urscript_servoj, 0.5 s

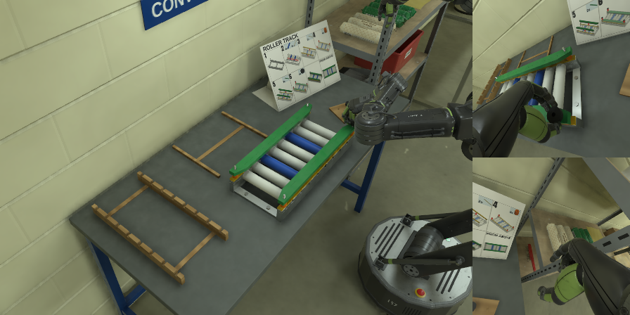R joints 110 42 -90 91 -112 101 -98, 563 -265 353, 0 0 -100, 77 -64 0, 34, tips 15 13 124, 15 81 126, 6 44 74, -10 40 66, -21 39 60. L joints 79 39 -90 125 44 -105 111, 435 155 135, 0 1 -100, -87 -50 -1, 25, tips 15 -26 124, 24 -67 125, 6 -66 125, -10 -42 56, -22 -42 51. Torso joints 472. Base. Camera 4 1422 1156, 45 -56 -70, -78 -63 0
servoj([1.9225, 0.7309, -1.5662, 1.5798, -1.9619, 1.7608, -1.7071]) # right
rq_move(164) # right
set_thumb([0.015, 0.013, 0.124]) # right
set_index([0.015, 0.081, 0.126]) # right
set_middle([0.006, 0.044, 0.074]) # right
set_ring([-0.010, 0.040, 0.066]) # right
set_little([-0.021, 0.039, 0.060]) # right
servoj([1.3713, 0.6872, -1.5734, 2.1862, 0.7672, -1.8293, 1.9427]) # left
rq_move(189) # left
set_thumb([0.015, -0.026, 0.124]) # left
set_index([0.024, -0.067, 0.125]) # left
set_middle([0.006, -0.066, 0.125]) # left
set_ring([-0.010, -0.042, 0.056]) # left
set_little([-0.022, -0.042, 0.051]) # left
set_torso([0.472])
set_base([0.000, 0.000, 0.0000])

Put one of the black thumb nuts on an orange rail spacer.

servoj([1.9212, 0.7306, -1.5668, 1.5788, -1.9626, 1.7593, -1.7074]) # right
set_index([0.015, 0.080, 0.126]) # right
set_ring([-0.010, 0.040, 0.065]) # right
servoj([1.4036, 0.9133, -1.6286, 2.2603, 0.7237, -1.3352, 1.3856]) # left
rq_move(229) # left
set_thumb([0.016, -0.043, 0.119]) # left
set_index([0.023, -0.059, 0.123]) # left
set_middle([0.006, -0.058, 0.122]) # left
set_base([0.000, 0.000, 0.0002])
